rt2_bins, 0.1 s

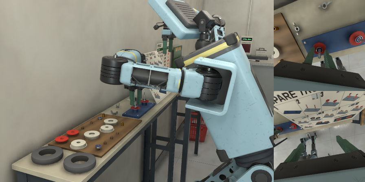R 366 -300 285, 0 0 -100, 0 -100 0, 110. L 424 35 53, 0 0 -100, -50 -86 0, 32. Base. Camera -41 1190 421, 36 -90 -24, -93 -38 2

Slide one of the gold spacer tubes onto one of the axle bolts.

0 128 128 128 128 128 128 0 128 130 143 128 128 128 182 128 128 128
